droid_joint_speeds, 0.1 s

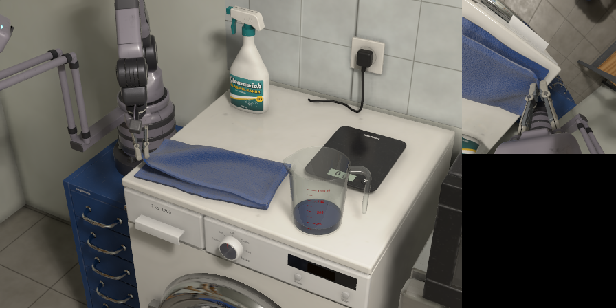R joints 53 22 112 0 46 -14, 235 -309 58, 0 0 -100, -63 -78 0, 3. Camera 1103 -1328 939, -44 70 -56, 86 51 -3

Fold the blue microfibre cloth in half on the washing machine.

[0.07, 0.19, 0.06, 0.00, -0.25, -0.08, 1.00]
